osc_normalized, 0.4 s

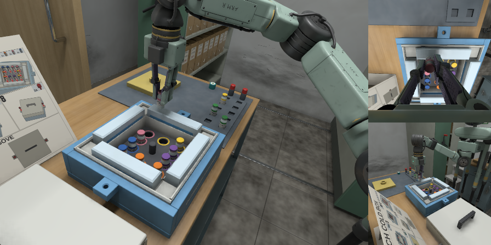R 752 4 968, -1 0 -100, -100 0 1, 20. Base. Camera 488 452 1260, 31 -75 -58, -87 -47 13

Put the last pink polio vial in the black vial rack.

[0.050, 0.203, -0.337, 0.000, 0.000, 0.000, 0.76, 0.000, 0.000, 0.000]
